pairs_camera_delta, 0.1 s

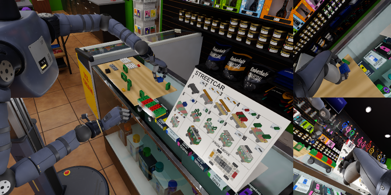R -74 88 917, 77 19 61, 45 -84 -31, 0, tips 21 44 80, 18 47 124, 6 43 74, -10 40 66, -22 39 60. L 76 -111 1156, 0 82 58, -93 21 -30, 15, tips 17 -25 124, 15 -67 125, 7 -45 63, -10 -43 56, -22 -42 51. Base. Camera 674, 0 -82 -58

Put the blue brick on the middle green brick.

R: position x=+0 y=+0 z=+0 thumb thumb_x=+0 thumb_y=+1 thumb_z=+0 index index_x=+0 index_y=+0 index_z=+0 middle middle_x=+0 middle_y=+0 middle_z=+0 ring ring_x=+0 ring_y=+0 ring_z=+0 little little_x=+0 little_y=+0 little_z=+0 | L: position x=-13 y=+29 z=-45 rotation rx=+0.1 ry=-3.4 rz=-2.1 grip=-15 thumb thumb_x=+0 thumb_y=-12 thumb_z=-3 index index_x=+2 index_y=+11 index_z=-3 middle middle_x=+0 middle_y=+0 middle_z=+0 ring ring_x=+0 ring_y=+0 ring_z=+0 little little_x=+1 little_y=+0 little_z=+0 | base forward=+0 left=+0 turn_left=+0.0
